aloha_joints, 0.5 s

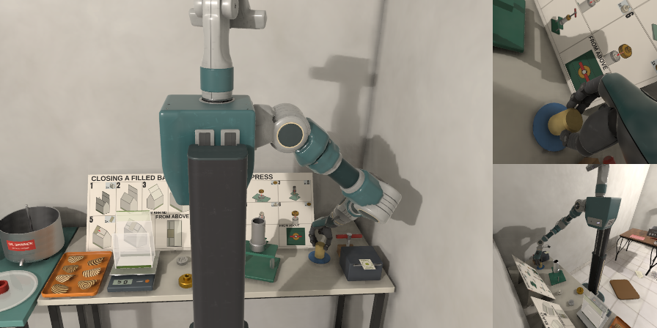R joints 2 52 -23 69 96 -39 -70, 431 -389 820, 0 -2 -100, 76 65 -1, 30, tips 15 23 124, 24 68 125, 6 69 125, -10 40 63, -21 39 56. Torso joints 898. Base. Camera -869 -4 1688, 92 -7 -38, -7 -100 2
[0.035, 0.905, -0.409, 1.206, 1.669, -0.689, -1.219, 0.32, 0.015, 0.023, 0.124, 0.024, 0.068, 0.125, 0.006, 0.069, 0.125, -0.010, 0.040, 0.063, -0.021, 0.039, 0.056, 0.898, 0.000, 0.000, 0.000]

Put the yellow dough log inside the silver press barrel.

[0.024, 0.935, -0.406, 1.254, 1.663, -0.695, -1.183, 0.16, 0.016, 0.032, 0.122, 0.024, 0.062, 0.124, 0.006, 0.065, 0.124, -0.010, 0.041, 0.057, -0.021, 0.041, 0.052, 0.898, 0.000, 0.000, 0.000]
